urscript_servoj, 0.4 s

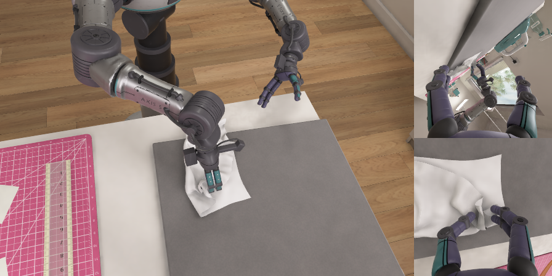R joints 102 54 72 61 -86 -74 49, 436 -382 899, 20 -9 -97, 72 -66 21, 20, tips 0 -16 96, 8 15 97, -8 15 97. L joints 73 1 103 46 132 34 -24, 466 -133 921, 23 -93 -29, 74 -3 67, 83, tips 0 50 95, 8 -49 96, -8 -49 96. Torso joints 275. Camera 583 -679 1510, -28 51 -82, 85 52 3
servoj([1.7716, 0.9434, 1.2487, 1.0723, -1.5047, -1.2930, 0.8574]) # right
rq_move(194) # right
set_thumb([0.000, -0.016, 0.096]) # right
set_index([0.008, 0.015, 0.097]) # right
set_middle([-0.008, 0.015, 0.097]) # right
servoj([1.2701, 0.0142, 1.8057, 0.8109, 2.2987, 0.6004, -0.4126]) # left
rq_move(0) # left
set_thumb([0.000, 0.050, 0.095]) # left
set_index([0.008, -0.049, 0.096]) # left
set_middle([-0.008, -0.049, 0.096]) # left
set_torso([0.275])

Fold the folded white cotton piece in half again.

servoj([1.7676, 0.9418, 1.2470, 1.0727, -1.5045, -1.2871, 0.8594]) # right
rq_move(219) # right
set_thumb([0.000, -0.011, 0.096]) # right
set_index([0.008, 0.011, 0.097]) # right
set_middle([-0.008, 0.011, 0.097]) # right
set_index([0.008, -0.049, 0.097]) # left
set_middle([-0.008, -0.049, 0.097]) # left
